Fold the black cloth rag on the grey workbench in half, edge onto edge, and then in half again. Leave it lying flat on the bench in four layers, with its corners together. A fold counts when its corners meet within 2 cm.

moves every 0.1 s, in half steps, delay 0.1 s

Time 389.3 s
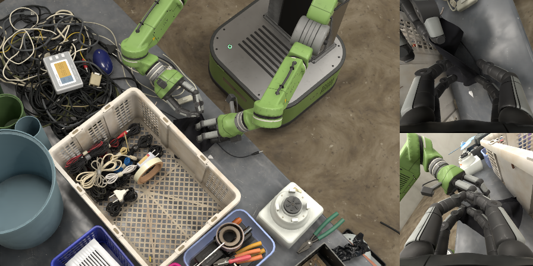C566 R499919460572527436432544442000t518495647i518505648m482507649r482493649e496879561 L506937450434575510574562524036t518526647i518474646m482474647r482526647e583898512

R506496501504504492500 L503502500504478505500
R506496501504504492500 L501502502502478506500
R506496501503504490500 L500504500502478506500
R504496502503504490500 L500504500502478506500
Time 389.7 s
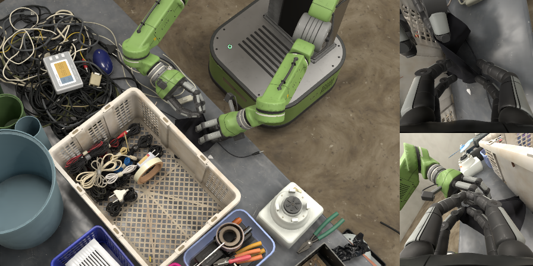C566 R500919460572525435433549445000t518495647i518505648m482507649r482493649e496880561 L506937449431572502568564536036t518526647i518474646m482474647r482527646e585900516

R504498502504504492500 L500504500504478505500
R503498500504504492500 L500502500504476505500
R506498501503504490500 L500502500502476506500
R506496501503506490500 L500502500503478508500
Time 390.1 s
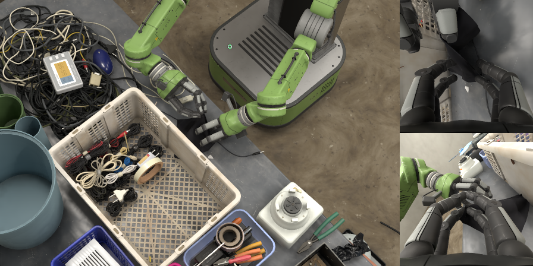C566 R501919460571522433434555448000t518495647i518505648m482507649r482493649e497881562 L506937448429570492559565547036t518526647i518474646m482474647r482526646e587901521

R506496501504506492500 L501502502503478508500r500506501
R506496501502504493500 L501504502502478506500
R504496502501502494500 L501504502502476506500
R502498503502500496500 L501502502504476505500
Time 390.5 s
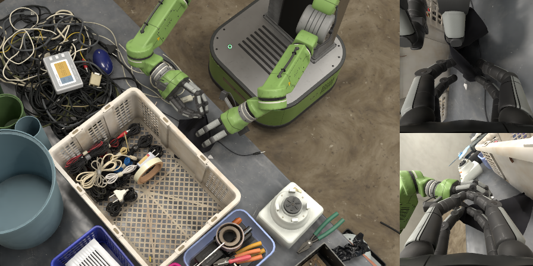C566 R502918459570519431436560452000t518495647i518505648m482507649r482493649e498882563 L506936447428567482548567556036t518526647i518474646m482474647r482527646e589903525

L501502502504478505500
R500498503500500500500 L500502500502478506500r500506502
L501504502503478508500
L501504502502482506500r500505502
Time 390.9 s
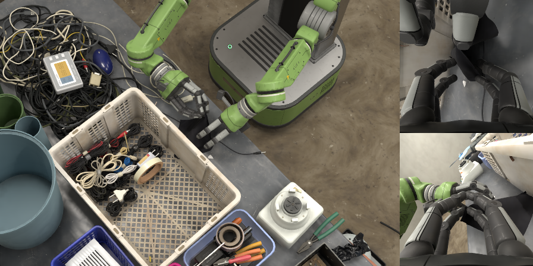C566 R502918459570519431437561452000t518495647i518505648m482507649r482493649e498882563 L507936446430565472537567564036t518526647i518474646m482474647r482527646e591904530

hold
hold
Lr500505501
hold
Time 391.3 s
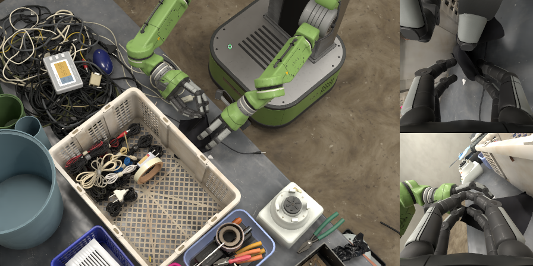C566 R502918459570519431437561452000t518495647i518505648m482507649r482493649e498882563 L507936446431564467530568567036t518526647i518474646m482474647r482526647e592904532

R501498502
hold
hold
hold
hold
hold
hold
hold
Lr500505500
hold
hold
Lr500505501
hold
hold
hold
hold
hold
hold
Lr500504502
hold
hold
hold
hold
Lr500505501
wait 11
Lr500505500
hold
hold
hold
hold
Lr500505501
hold
hold
Lr500505502
hold
hold
hold
hold
hold
hold
hold
hold
hold
Lr500505501
hold
hold
hold
hold
hold
hold
hold
hold
hold
hold
Lr500505500
hold
hold
hold
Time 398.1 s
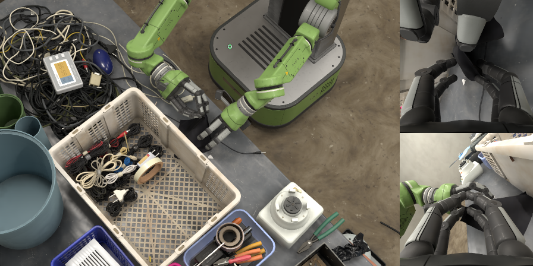C566 R502918459570519431437561452000t518495647i518505648m482507649r482493649e498882563 L507936446431564467530568567036t518526647i518474646m482474647r482526646e592904532

Lr500505501
R501500504 L500502503500498500500
R499502508 L500502503500494500500
R499504511 L500502503500490500500r500505502
R497504512 L501502502501488502500
R499504511 L500502500501488502500
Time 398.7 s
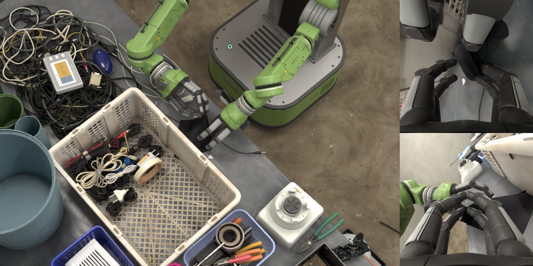C566 R502919460570519431437561452000t518495647i518505648m482507649r482493649e498883564 L507936446432564464527568568036t518526647i518474646m482474647r482526646e592904532

R497506510 L498504501500488500500
R497508510 L498504501500488500500
R497506510 L500504503500488500500
R499506511 L500504503500490500500
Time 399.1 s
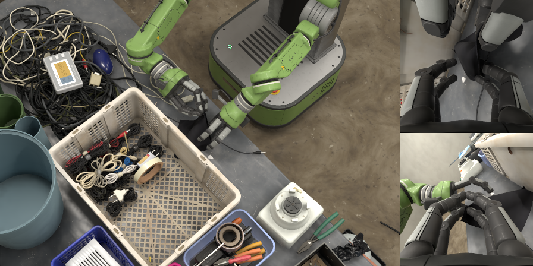C566 R501920462570519431437561452000t518495647i518505648m482507649r482493649e498884565 L507936445435564459521568570036t518526647i518474646m482474647r482526647e592904534

R499506511 L500504503500490500500
R500508510 L501504502501490502500
R500508510 L500504503501492502500
R501508507
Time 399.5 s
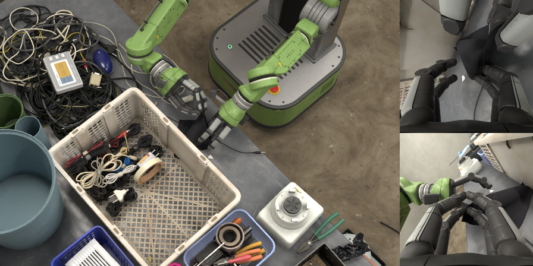C566 R501922464570519431437561452000t518495647i518505648m482507649r482493649e498885566 L507936445438564454516568572036t518526647i518474646m482474647r482526647e593904535

hold
R501500504 Lr500506501
hold
hold
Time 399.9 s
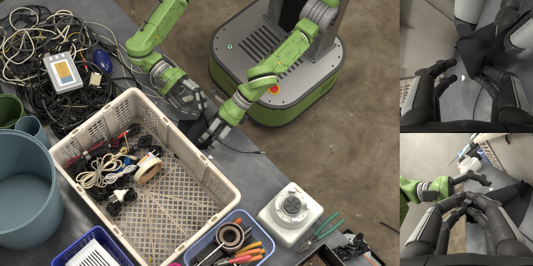C566 R501923465570519431437561452000t518495647i518505648m482507649r482493649e498885567 L507936445439564453515568572036t518526647i518474646m482474647r482525647e593904535

hold
hold
Lr500507501
hold
hold
hold
hold
R501498502
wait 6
Lr500508500
hold
hold
Lr500507501
hold
Lr500507502
hold
hold
hold
hold
R498498501 L501502502502502499500
R497498502 L502500499504504499500
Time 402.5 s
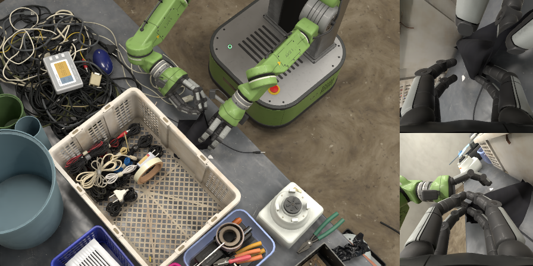C566 R501923465570519431437561452000t518495647i518505648m482507649r482493649e499885567 L507936445439564453515568572036t518526647i518474646m482474647r482526646e593904535

R497498502498500501500 L500496497507510499500r500506502
R496500505498500504500 L502494496510514500500
R496500505496502511500 L504496495510516500500r500504501
R498500507493502518500 L501496494508516501500r500502501
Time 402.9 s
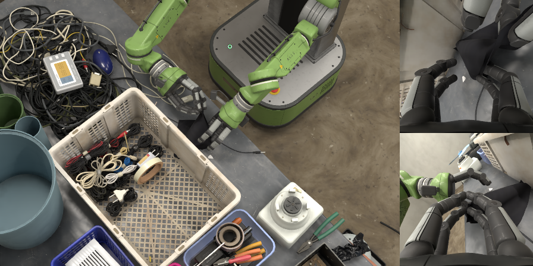C566 R500923465570519431436560452000t518495647i518505648m482507649r482493649e498885567 L507935445437566460520564574036t518526647i518474646m482474647r482530648e591903532

R498500507490502523500 L501498494508518501500r500501500
R498498507488502524500 L501498492510518500500r500499500
R498500507488502524500 L501498492510518500500r500498499
R499500506490504523500 L501498492510516500500r500497499
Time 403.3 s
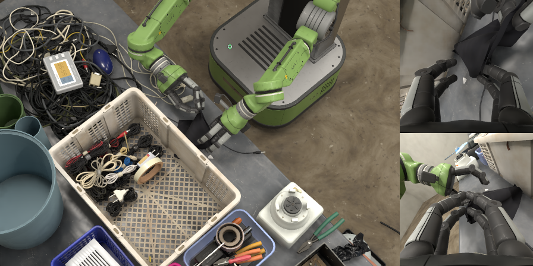C566 R499924466566525429427547450000t518495647i518505648m482507649r482493649e501889571 L507935444432568472529559575036t518526647i518474646m482474647r482530648e589902527

R501500507490504523500 L501500494510516500500r500497499
R501500507488502524500 L501498494510516500500r500497499
R499500508488502524500 L501498494508518501500
R498502507491502525500 L501498494508518501500
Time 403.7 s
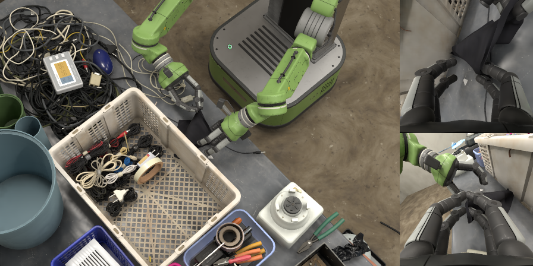C566 R499924467559530425420530449000t518495647i518505648m482507649r482493649e505892575 L507936442430570485538554575036t518526647i518474646m482474647r482527647e587900520

R499500506491502525500 L501500494510516500500
R499500506488502524500 L501500492510516500500
R499500508488504524500 L499500493510516500500
R499502508490504523500 L501500494508516501500
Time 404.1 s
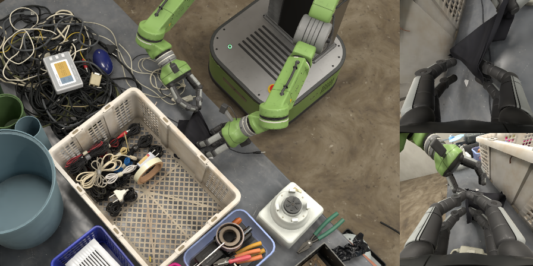C566 R498925468552535422415512448000t518495647i518505648m482507649r482493649e509895579 L507936441428570498546549574036t518526647i518474646m482474647r482526646e584897512

R499500506491502517500 L502498496506512501500
R498500504494500512500 L502496499504508499500
hold
L500498503500502500500
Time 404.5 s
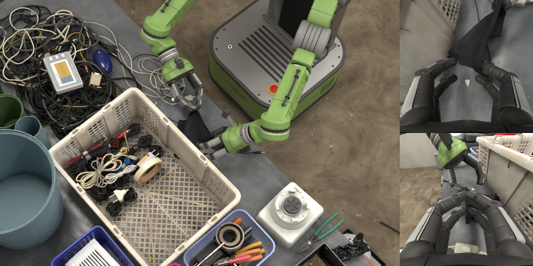C566 R498926468546537419414497450000t518495647i518505648m482507649r482493649e511897583 L507936440429570508553546572036t518526647i518474646m482474647r482526646e583894506

hold
hold
R501498502 L500498500500500500500
hold
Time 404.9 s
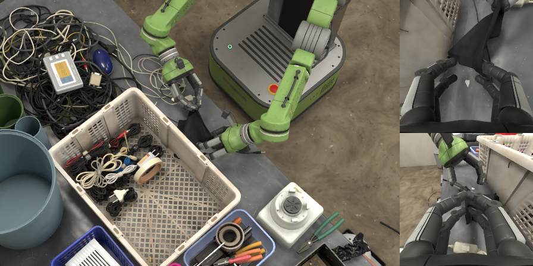C566 R498926468546537419414497449000t518495647i518505648m482506649r482493649e511897583 L507936440429569509554546571036t518526647i518474646m482474647r482526646e582894505

hold
hold
Lt500498500i500502500m500502500r500498500
Lt500495500i500505500m500505500r500495500
